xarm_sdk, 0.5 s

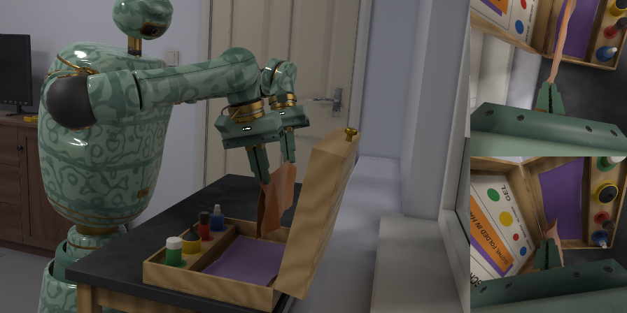R 590 -263 187, 25 14 -96, -97 -1 -25, 3. L 591 -43 188, 25 -27 -93, -97 -1 -26, 3. Base. Camera 822 -1076 394, -33 92 -19, 94 35 5
right.set_servo_cartesian([590.3, -263.4, 186.6, -165.4, 7.4, -87.4])
right.set_gripper_position(21)
left.set_servo_cartesian([590.6, -43.0, 187.8, -164.6, -15.1, -93.7])
left.set_gripper_position(21)
base.move(0.0, 0.0, 0.0)

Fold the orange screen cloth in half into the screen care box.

right.set_servo_cartesian([608.0, -365.2, 186.4, -162.6, 7.1, -87.4])
right.set_gripper_position(43)
left.set_servo_cartesian([609.1, -145.7, 186.1, -161.7, -15.0, -94.7])
left.set_gripper_position(41)
base.move(-0.1, -0.1, 0.0)
